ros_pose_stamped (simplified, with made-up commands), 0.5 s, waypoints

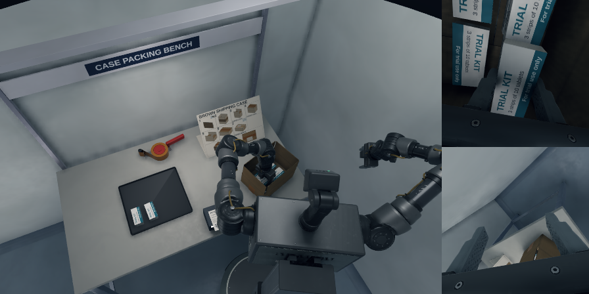R 525 -371 372, 38 0 -93, -93 0 -38, 80. L 494 73 95, -12 -13 -98, -67 -72 18, 46. Base. Camera -330 277 1649, 55 4 -83, 10 -100 2
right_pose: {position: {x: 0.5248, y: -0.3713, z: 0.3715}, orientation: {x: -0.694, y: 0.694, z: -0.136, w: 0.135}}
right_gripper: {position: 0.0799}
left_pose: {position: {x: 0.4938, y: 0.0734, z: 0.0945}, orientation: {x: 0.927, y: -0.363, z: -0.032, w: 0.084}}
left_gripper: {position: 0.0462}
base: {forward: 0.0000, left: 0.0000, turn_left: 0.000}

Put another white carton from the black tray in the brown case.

right_pose: {position: {x: 0.5249, y: -0.3714, z: 0.3714}, orientation: {x: -0.694, y: 0.694, z: -0.136, w: 0.135}}
left_pose: {position: {x: 0.4936, y: 0.0712, z: 0.0660}, orientation: {x: 0.928, y: -0.362, z: -0.031, w: 0.080}}
left_gripper: {position: 0.0570}
